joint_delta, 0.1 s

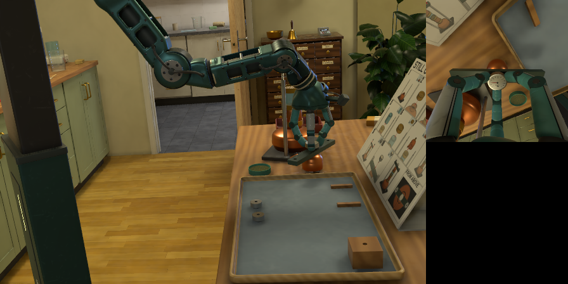R joints 34 25 75 16 -63 155, 515 -260 80, 0 0 -100, -98 20 0, 29, tips 0 -23 152, 21 12 152, -18 10 152. Torso joints 843. Base. Camera -284 -1184 484, 46 83 -30, 86 -50 -9

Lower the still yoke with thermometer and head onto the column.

R501499523498479506485t500523488i472484482m527484482 B500500500
